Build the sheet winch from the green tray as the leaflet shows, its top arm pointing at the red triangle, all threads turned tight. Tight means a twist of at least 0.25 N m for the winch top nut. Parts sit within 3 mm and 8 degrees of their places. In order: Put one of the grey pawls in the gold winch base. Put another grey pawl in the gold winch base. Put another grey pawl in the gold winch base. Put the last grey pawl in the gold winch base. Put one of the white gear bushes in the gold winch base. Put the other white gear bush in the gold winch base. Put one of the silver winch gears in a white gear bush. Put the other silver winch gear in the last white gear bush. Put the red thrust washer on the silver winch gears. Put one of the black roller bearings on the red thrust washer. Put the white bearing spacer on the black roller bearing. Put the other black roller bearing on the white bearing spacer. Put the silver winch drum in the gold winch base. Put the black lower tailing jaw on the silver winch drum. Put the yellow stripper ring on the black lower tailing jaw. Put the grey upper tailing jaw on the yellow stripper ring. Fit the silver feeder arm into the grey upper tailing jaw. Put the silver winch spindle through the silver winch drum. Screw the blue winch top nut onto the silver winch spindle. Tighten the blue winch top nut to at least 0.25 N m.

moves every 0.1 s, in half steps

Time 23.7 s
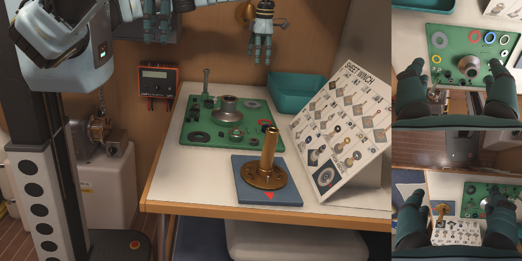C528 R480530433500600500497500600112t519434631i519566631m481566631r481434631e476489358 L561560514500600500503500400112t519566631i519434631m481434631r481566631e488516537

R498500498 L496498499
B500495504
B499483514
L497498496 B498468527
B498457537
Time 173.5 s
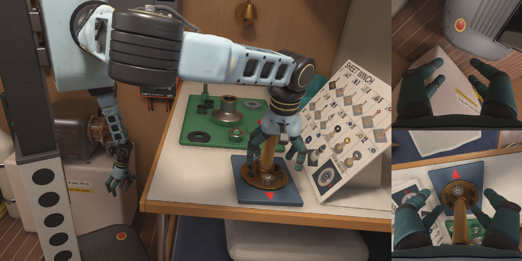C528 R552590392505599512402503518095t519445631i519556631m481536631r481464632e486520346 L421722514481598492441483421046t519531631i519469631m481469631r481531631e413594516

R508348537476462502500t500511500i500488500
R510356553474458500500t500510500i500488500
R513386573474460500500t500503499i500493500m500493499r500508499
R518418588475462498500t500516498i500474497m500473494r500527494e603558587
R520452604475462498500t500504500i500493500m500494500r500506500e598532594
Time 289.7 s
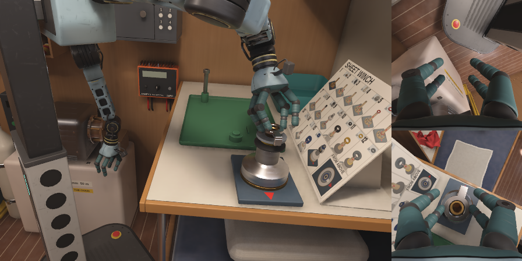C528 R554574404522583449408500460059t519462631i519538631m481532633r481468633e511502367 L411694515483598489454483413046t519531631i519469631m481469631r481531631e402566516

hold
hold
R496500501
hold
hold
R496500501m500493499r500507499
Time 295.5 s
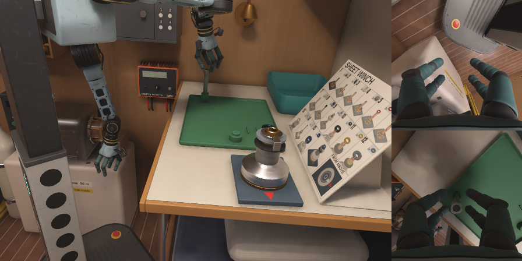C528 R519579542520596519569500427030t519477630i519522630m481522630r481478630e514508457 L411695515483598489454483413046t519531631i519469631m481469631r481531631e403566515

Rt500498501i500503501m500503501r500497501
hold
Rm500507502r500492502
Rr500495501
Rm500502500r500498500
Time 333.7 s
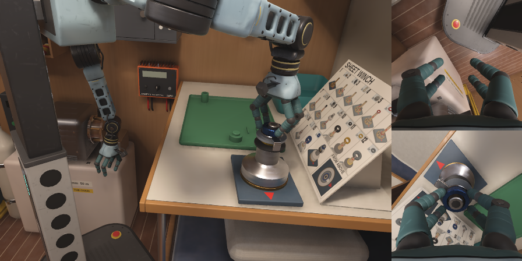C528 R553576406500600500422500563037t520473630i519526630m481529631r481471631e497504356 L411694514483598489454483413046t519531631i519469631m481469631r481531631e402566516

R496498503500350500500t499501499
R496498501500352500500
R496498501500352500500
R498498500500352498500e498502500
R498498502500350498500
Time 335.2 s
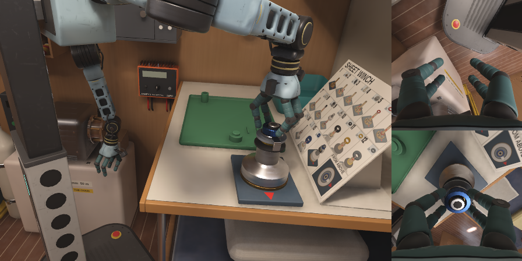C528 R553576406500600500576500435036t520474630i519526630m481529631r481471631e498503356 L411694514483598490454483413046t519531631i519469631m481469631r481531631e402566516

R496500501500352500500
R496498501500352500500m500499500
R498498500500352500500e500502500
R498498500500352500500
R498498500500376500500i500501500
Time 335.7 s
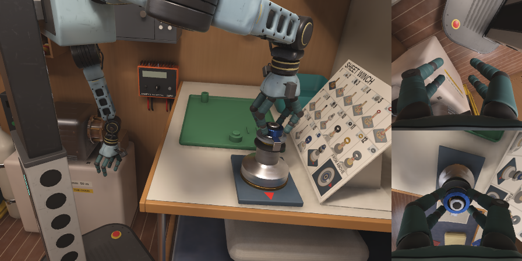C528 R553576406500600500595500531035t520474630i519525630m481528631r481471631e498503356 L411694514483598490454483413046t519531631i519469631m481469631r481531631e402566516

R498498500500420500500
Rt500499500i500503500
Rt499498500i500503500m500501500r500499500
Rt499497501i500504501
Rt499497501
Rm500501500
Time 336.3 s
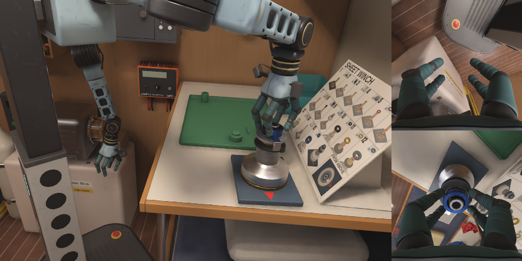C528 R553576406500600500584500554042t519471631i519529631m481529631r481470631e498502356 L411694514483598490454483413046t519531631i519469631m481469631r481531631e402566516

Rt500504500i500496500m500496500r500505500
R496500501i500495500
hold
R496500501500510498500t500504500i500495500m500496500r500499500
R498500500500524498500i500495499m500495499r500506499
R498500500500546500500t500509497i500485495m500484495r500517495
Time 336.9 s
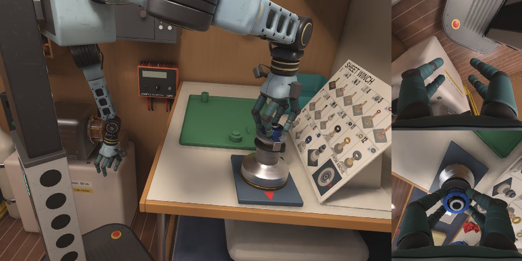C528 R553576406501600500587499550032t519476631i519523631m481526631r481473631e498502356 L411694514483598490454483413046t519531631i519469631m481469631r481531631e402566516

R498500500500570500500t500514495i500479492m500477492r500525491
R496498501500598500500r500524492e500506500
R496498501500622500500 Le501500494
R496498501500638500500t499512496i500479491m500475490r500526490
R496498501502646500500t499514495i500476489m500471488r500529488
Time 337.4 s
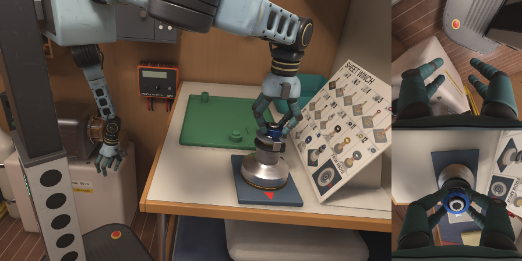C528 R553577406500600500599500485026t520479629i519521630m481524630r481475631e498503356 L411694514483598489454483413046t519531631i519469631m481469631r481531631e402566516

R494498501502648498500t499516494i500473487m500469486r500531486
R494498501500648498500i500473488
R494498501500648500500e500504500
R494496503502650500500m500468486
R492496503502650500500
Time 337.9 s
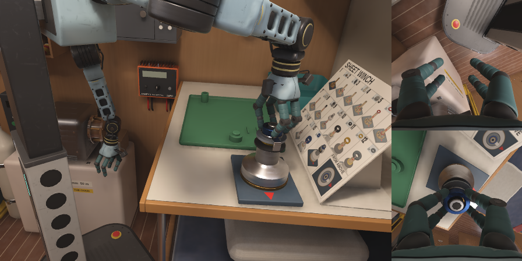C528 R553577406500600500538499407025t519480629i519521630m481524630r481476630e498503356 L411694514483598490454483413046t519531631i519469631m481469631r481531631e402566516

R492498503502650500500
R493498505502648500500
R493498505500648500500e500504500
R493496505500648500500e500506500
R493496507500648498500e498506500
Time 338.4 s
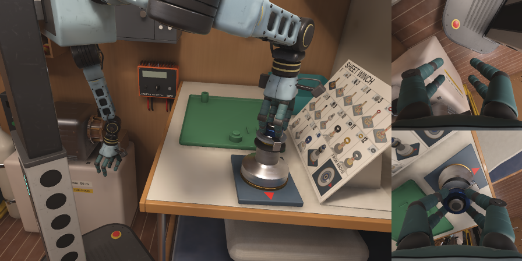C528 R553577406500600500439500420025t520480629i519521630m481524630r481476630e498503356 L411694514483598490454483413046t519531631i519469631m481469631r481531631e402566516

R493498507500650498500e500504500
R495498507502650498500
R495496507502648500500
R497496509502644500500
R497496509500626500500
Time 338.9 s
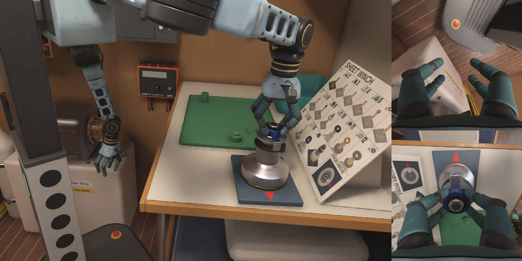C528 R553577405500600500401500511025t520480629i519521630m481524630r481476630e497503356 L411694514483598490454483413046t519531631i519469631m481469631r481531631e402566516

R497496509500604498500
R499496508500588498500
R499496508500580498500e500506500
R499498506500576500500
R499496506500574500500
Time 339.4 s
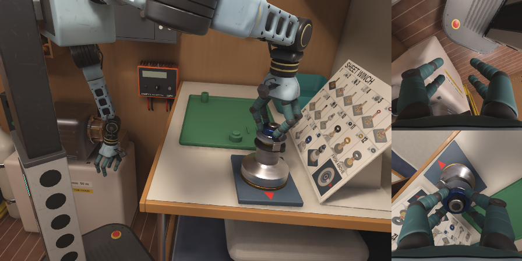C528 R552577406500600500425500566025t520480629i519520630m481524630r481476630e497504356 L411694514483598490454483413046t519531631i519469631m481469631r481531631e402566517

R501496506500574500500
R501498506500576498500
R501498506500576498500
R501496506500576498500
R501496506500576500500
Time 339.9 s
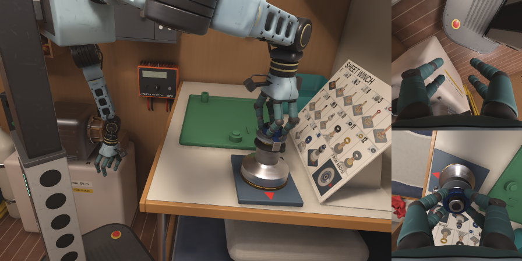C528 R552577406501600500472500596025t520479629i519520630m481524630r481476630e497503356 L411694514483598490454483413046t519531631i519469631m481469631r481531631e402566517

R501498504500574500500
R501498504500560500500
R501496504500546500500
R498498502500488500500
hold
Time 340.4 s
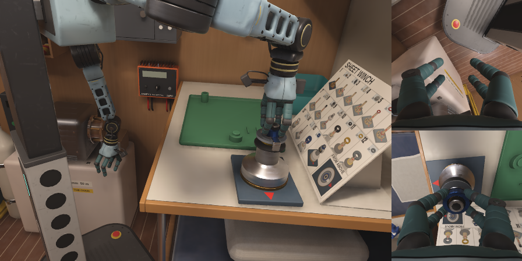C528 R552577406500600500505500600024t520479629i519520630m481524630r481475630e498503356 L411694514483598490454483413046t519531631i519469631m481469631r481531631e402566517

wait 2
Rt498515495i501474488m501470486r501532486
Rt499509497i501484494m501481493r501520493
R498500500t500501499i500497499m500497499r500503499
Rt500498500i500502500m500502500r500498500
Rt500496500i500504500m500504500r500497500
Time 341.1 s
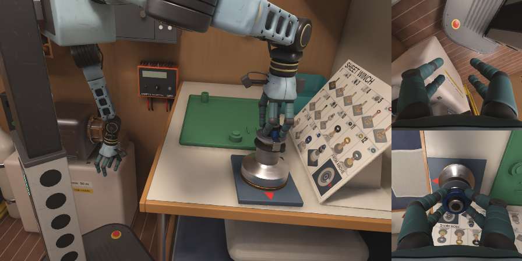C528 R552577406500600500496500600028t521478629i519522630m481525630r481472630e498503356 L411694514483598489454483413046t519531631i519469631m481469631r481531631e402566517

R498496500t499492500i500510500m500508500r500493500
R498490500t499476501i500525500m500522500r500479500
R494472501t499470500i500525500m500523500r500477500
R484446504t499481501i500518501m500517500r500485500
R471420509t499494500m500508500r500494500
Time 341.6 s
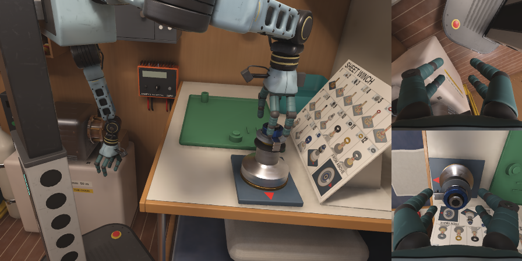C528 R551572407500600500496500600080t519450630i519546631m481547631r481452631e497503356 L411694514483598489454483413046t519531631i519469631m481469631r481531631e402566517

R450404514e469508483
R438404518e469510483
R442422515
R453444513
R471464509
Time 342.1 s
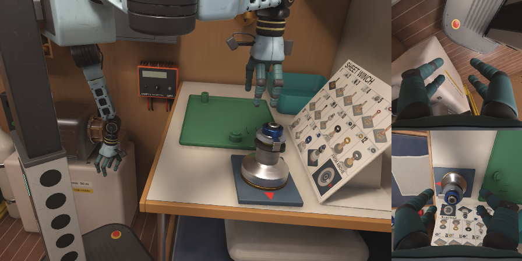C528 R542556409501600500495500600080t519452631i519548631m481548631r481451631e491504353 L411694514483598490454483413046t519531631i519469631m481469631r481531631e402566517

R483480505
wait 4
R496498501
hold
R494498501
hold
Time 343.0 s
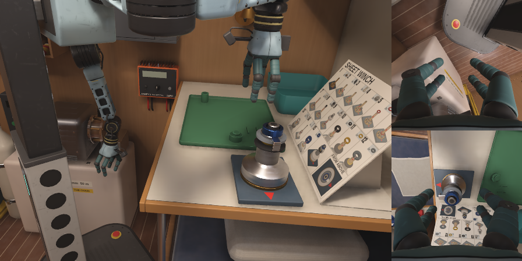C528 R540554410500600500495500600080t519452631i519548631m481548631r481451631e490504352 L411694514483598490454483413046t519531631i519469631m481469631r481531631e402566517

hold
hold
hold
hold
hold
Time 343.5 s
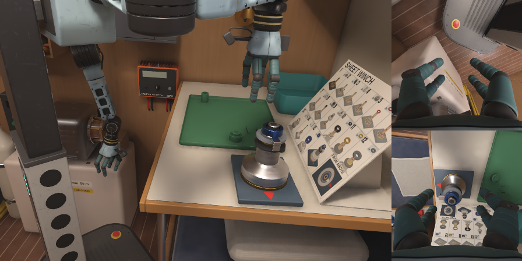C528 R540554410500600500496500600080t519452631i519548631m481548631r481451631e490504352 L411694514483598490454483413046t519531631i519469631m481469631r481531631e402566517

hold
hold
hold
hold
hold
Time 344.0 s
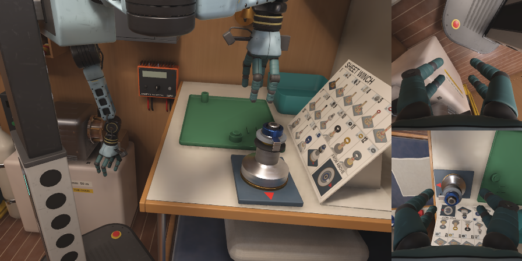C528 R540554410500600500495500600080t519452631i519548631m481548631r481451631e490504352 L411694514483598490454483413046t519531631i519469631m481469631r481531631e402566517

done
